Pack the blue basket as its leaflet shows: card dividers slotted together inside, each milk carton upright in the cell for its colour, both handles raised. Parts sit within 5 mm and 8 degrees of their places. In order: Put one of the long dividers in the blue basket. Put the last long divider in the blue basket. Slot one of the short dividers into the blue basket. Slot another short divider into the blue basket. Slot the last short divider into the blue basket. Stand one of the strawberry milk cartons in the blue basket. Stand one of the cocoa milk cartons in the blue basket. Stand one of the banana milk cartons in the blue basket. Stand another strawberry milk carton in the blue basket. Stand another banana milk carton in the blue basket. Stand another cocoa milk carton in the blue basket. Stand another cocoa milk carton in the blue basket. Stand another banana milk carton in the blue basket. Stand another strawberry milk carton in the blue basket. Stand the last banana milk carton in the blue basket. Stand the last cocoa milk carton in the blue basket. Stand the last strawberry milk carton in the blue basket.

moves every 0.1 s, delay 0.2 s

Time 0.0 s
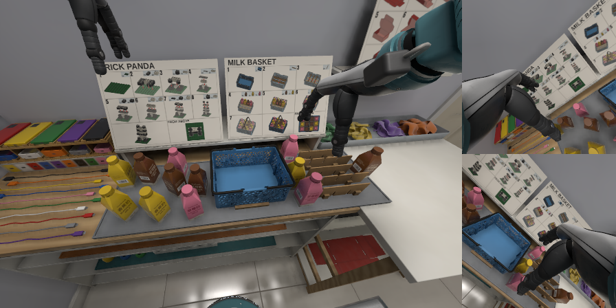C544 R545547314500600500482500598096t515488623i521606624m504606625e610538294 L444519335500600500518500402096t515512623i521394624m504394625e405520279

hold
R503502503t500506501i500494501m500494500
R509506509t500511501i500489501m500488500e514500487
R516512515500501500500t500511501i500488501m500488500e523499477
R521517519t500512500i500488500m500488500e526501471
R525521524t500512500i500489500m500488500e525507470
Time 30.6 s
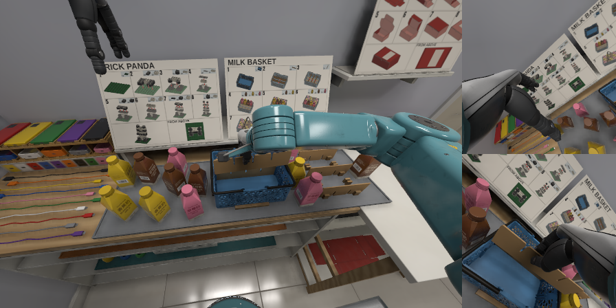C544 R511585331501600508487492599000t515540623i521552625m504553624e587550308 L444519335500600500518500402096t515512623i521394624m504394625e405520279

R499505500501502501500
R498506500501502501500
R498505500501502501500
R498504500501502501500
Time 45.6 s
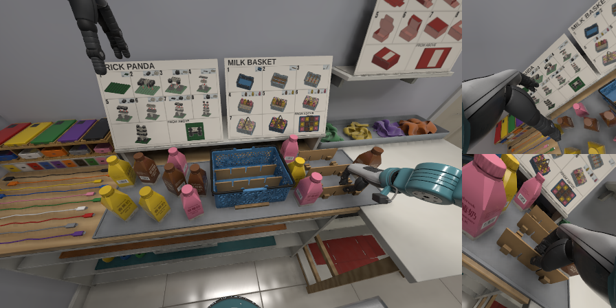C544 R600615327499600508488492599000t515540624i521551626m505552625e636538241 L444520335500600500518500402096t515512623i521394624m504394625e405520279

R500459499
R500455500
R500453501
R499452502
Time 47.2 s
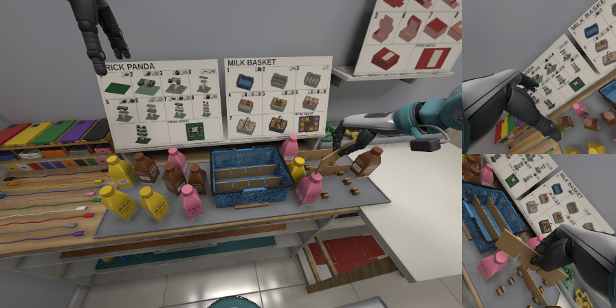C544 R574574329496600507449492585000t515540624i522551626m505552625e635538250 L444520335500600500518500402096t515512623i521394624m504394625e405520279

R463501505500483501500
R462501504500482501500
R460501504500482500500
R459501505500482500500t504528487m500492496
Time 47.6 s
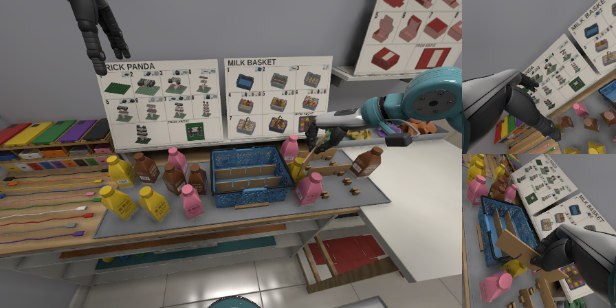C544 R558574331494600506428492569000t515540624i522551626m505552625e631542265 L444520335500600500518500402096t515512623i521394624m504394625e405520279

R459501505500482500500e478505536
R460501505500483500500
R461500505500483500500
R461499504500482501500
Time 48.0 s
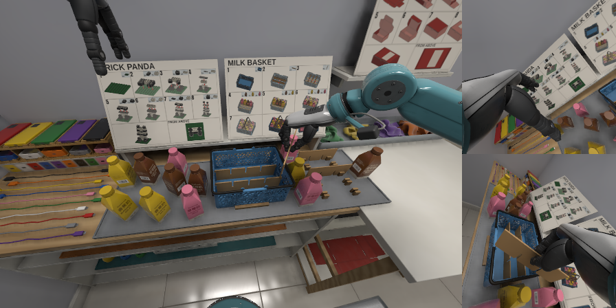C544 R541575333493600504412492548000t515540624i522551626m505552625e623545280 L444520335500600500518500402096t515512623i521394624m504394625e405520279

R461498504501482501500
R460499505501483500500
R460500505500483500500
R461500504500482500500e462500525
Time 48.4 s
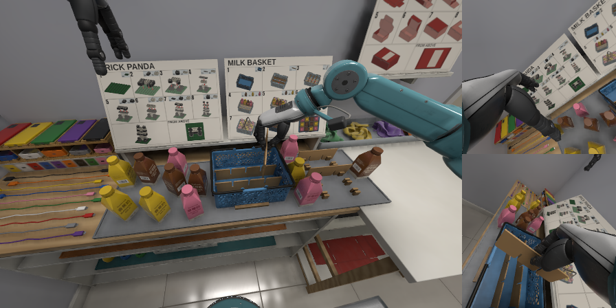C544 R526574334492600502404492527000t515540624i522551626m505552625e610547294 L444520335500600500518500402096t515512623i521394624m504394625e405520279

R464502503501483500500e464500521
R467507502501485500500e466503517
R476515501500489500500e475507511
R487523501
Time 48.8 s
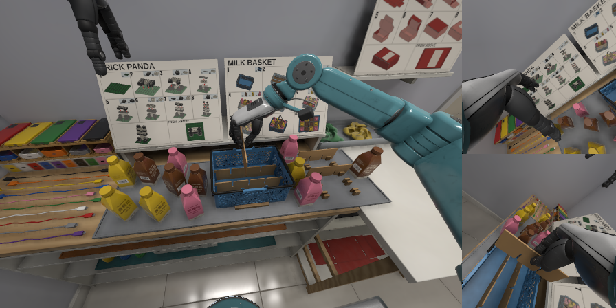C544 R508574336492600500400492498000t515540624i522551626m505553625e594548305 L444520335500600500518500402096t515512623i521394624m504394625e405520279

R496525501
R499521501
R500513500
R500506500
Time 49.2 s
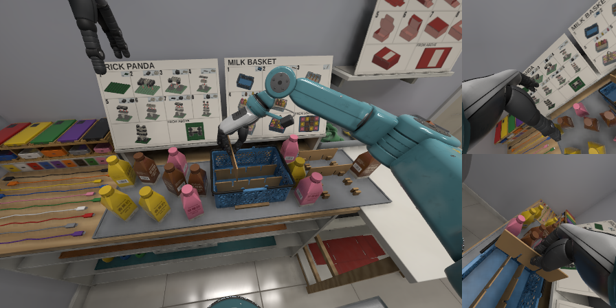C544 R501582337493600499401492488000t515540624i522551626m505553625e588552308 L444519335500600500518500402096t515512623i521394624m504394625e405520279

hold
hold
R501502500499501501500t505528487i497479489
R501504500499503502500
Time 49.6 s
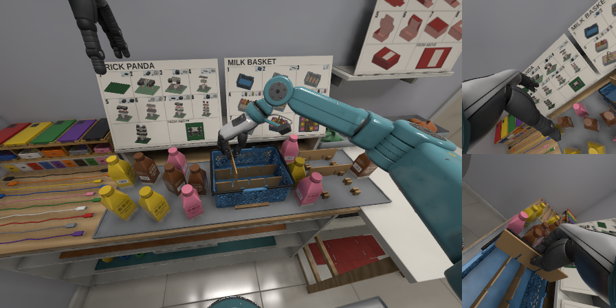C544 R501586337492600499401492488000t515540624i522551626m505553625e588553307 L444519335500600500518500402096t515512623i521394624m504394625e405520279

R502505501499504502500
R502504501499504502500
R501504500499503501500
R500504499
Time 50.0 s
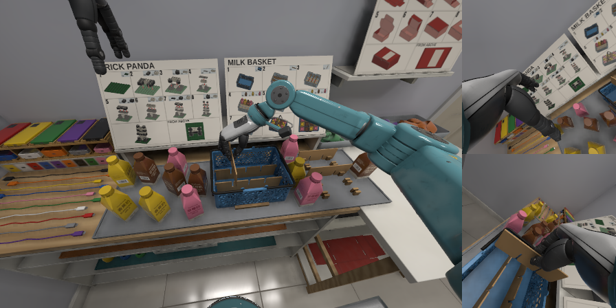C544 R501588337490599498401490493000t515539624i522550625m505552625e589555306 L444519335500600500518500402096t515512623i521394624m504394625e405520279

R500505499
R500507500
R501508500
R501509500
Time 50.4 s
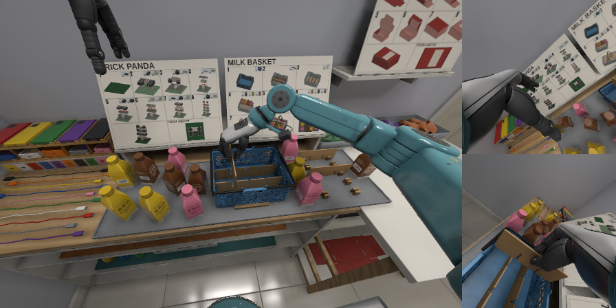C544 R501589337489599498401489495000t515539624i522550625m505552625e590556306 L444519335500600500518500402096t515512623i521394624m504394625e405520279

R500509500
R499510500
R500510500
R501510501
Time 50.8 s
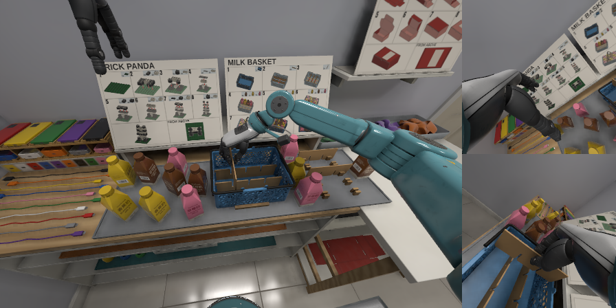C544 R501593337489599498401489495000t515539624i522550625m505552625e590558305 L444519335500600500518500402096t515512623i521394624m504394625e405520279

R501508501
R500506501
R500505501
R500503500
